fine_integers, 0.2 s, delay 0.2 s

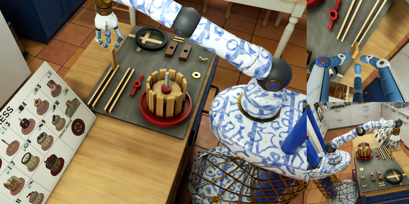R 698 -39 170, 2 1 -100, 100 2 2, 26, tips 0 -32 147, 14 8 146, -13 8 147. Base. Camera 205 748 938, 22 -58 -79, -94 -35 0
69836,-3875,17048,21964,22386,323,2620,0,-3220,14682,1352,790,14641,-1341,765,14676,0,0,0

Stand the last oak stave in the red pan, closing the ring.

69739,-3802,14182,22063,22294,307,2641,0,-3221,14687,1321,776,14677,-1353,765,14673,9,-1,1
